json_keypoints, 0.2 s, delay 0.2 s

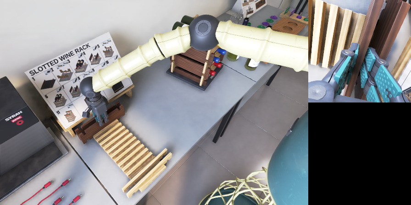R 851 253 884, 0 0 -100, 100 -5 0, 16. Base. Camera 276 491 1708, 43 -46 -77, -73 -68 0
{"arm": {"points": [850.9, 253.2, 1003.9, 832.8, 254.0, 884.0, 868.6, 252.3, 883.9]}, "base": [0.0, 0.0, 0.000]}

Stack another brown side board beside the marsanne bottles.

{"arm": {"points": [849.4, 253.7, 999.7, 831.3, 254.4, 879.8, 867.1, 252.7, 879.7]}, "base": [0.0, 0.1, 0.000]}
